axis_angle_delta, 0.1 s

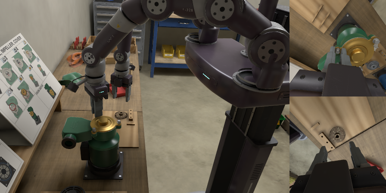R 371 -317 113, 0 0 -100, 83 -56 0, 60. L 502 -47 219, -1 0 -100, -35 94 0, 16. Base. Camera 531 716 732, -23 -83 -50, -97 23 6

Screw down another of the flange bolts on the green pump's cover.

right position: 0.0 0.0 0.0
left position: 0.0 0.2 1.2; rotation: 0.00 0.00 1.00 25.0
base: 0.0 0.0 0.0
